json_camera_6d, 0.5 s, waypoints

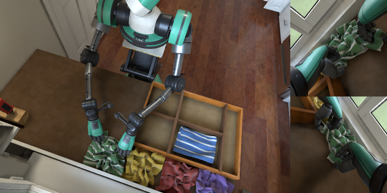R -254 217 1021, -7 48 88, 26 86 -44, 23, tips 15 28 124, 21 66 125, 4 65 125, -12 61 122, -28 62 110. L -120 280 999, -7 47 88, 46 -77 45, 42, tips 15 -19 124, 21 -75 125, 4 -75 125, -12 -76 122, -27 -78 109. Base. Camera 1764, 7 -47 -88
{"right": {"position": [-0.254, 0.217, 1.021], "rotation": [0.963, -0.197, 0.185, 0.260, 0.858, -0.444], "gripper": 0.023, "thumb": [0.015, 0.028, 0.124], "index": [0.021, 0.066, 0.125], "middle": [0.004, 0.065, 0.125], "ring": [-0.012, 0.061, 0.122], "little": [-0.028, 0.062, 0.110]}, "left": {"position": [-0.120, 0.280, 0.999], "rotation": [-0.883, -0.441, 0.163, 0.464, -0.765, 0.446], "gripper": 0.042, "thumb": [0.015, -0.019, 0.124], "index": [0.021, -0.075, 0.125], "middle": [0.004, -0.075, 0.125], "ring": [-0.012, -0.076, 0.122], "little": [-0.027, -0.078, 0.109]}, "base": [0.000, 0.000, 0.000]}

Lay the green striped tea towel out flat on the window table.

{"right": {"position": [-0.255, 0.219, 1.025], "rotation": [0.963, -0.197, 0.184, 0.260, 0.863, -0.434], "gripper": 0.023, "thumb": [0.015, 0.028, 0.124], "index": [0.021, 0.065, 0.124], "middle": [0.004, 0.066, 0.125], "ring": [-0.012, 0.061, 0.122], "little": [-0.027, 0.063, 0.110]}, "left": {"position": [-0.117, 0.283, 0.999], "rotation": [-0.849, -0.490, 0.198, 0.528, -0.778, 0.340], "gripper": 0.043, "thumb": [0.015, -0.019, 0.124], "index": [0.021, -0.075, 0.126], "middle": [0.003, -0.077, 0.126], "ring": [-0.012, -0.076, 0.121], "little": [-0.027, -0.078, 0.109]}, "base": [0.000, 0.000, 0.000]}
